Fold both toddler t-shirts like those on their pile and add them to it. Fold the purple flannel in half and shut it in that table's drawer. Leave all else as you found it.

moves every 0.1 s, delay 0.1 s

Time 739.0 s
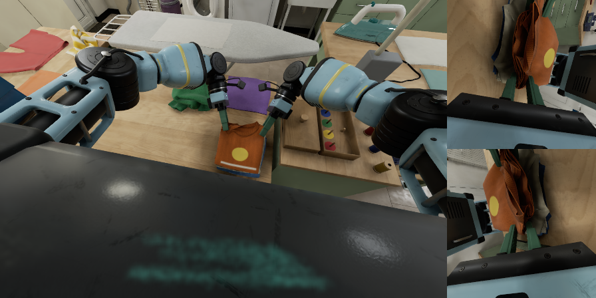C563 R534615324454567441512570570020e585552288 L502616329522566428487429431021e440552316 E511563

hold
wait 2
R503500502 L498500502
R506499503 L495500505
R508498504 L493499507
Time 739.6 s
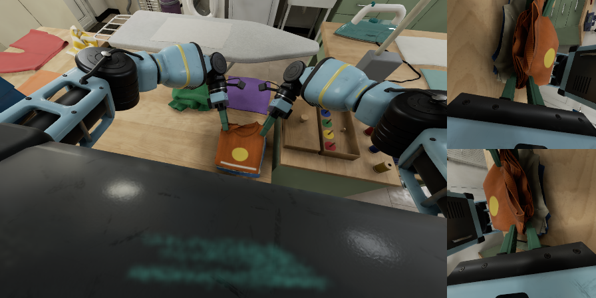C563 R535615324454567441512570570020e584552288 L502616330522566428487429431022e440552316 E511563

R510498505 L492498507
R512497505501500499500 L492497509501500500500
R513496505502500499500 L491496510503500500500
R513495504503500499500 L491495509503500500500
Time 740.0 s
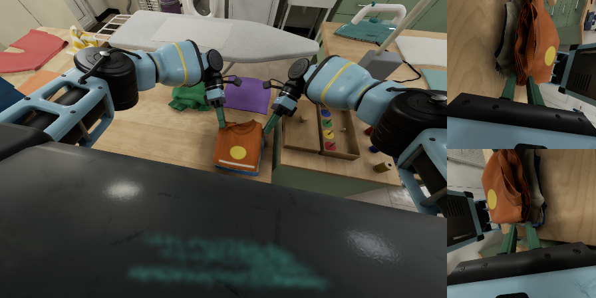C563 R539614326455567442513570570020e585552288 L499615333522567429487430430022e440552316 E511563

R511495504503500499500 L491494507503500499500
R508494502506500499500e514486497 L493493504506500499500e484485502
R505492500509500498500 L494491502510500498500
R504489498512500498500 L495489500512500498500
